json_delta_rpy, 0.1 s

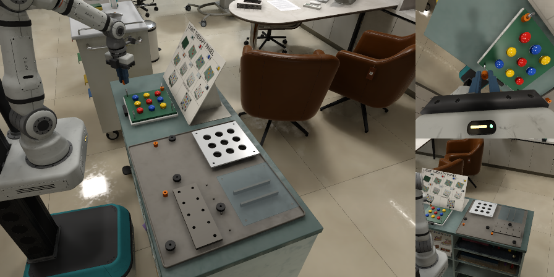R 361 258 112, 0 0 -100, 80 -60 0, 15. Base. Camera 452 -918 781, 18 73 -66, 97 -22 1

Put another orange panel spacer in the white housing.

{"arm": {"position": {"x": 0.5, "y": 0.3, "z": -4.0}, "grip": 0.00}}
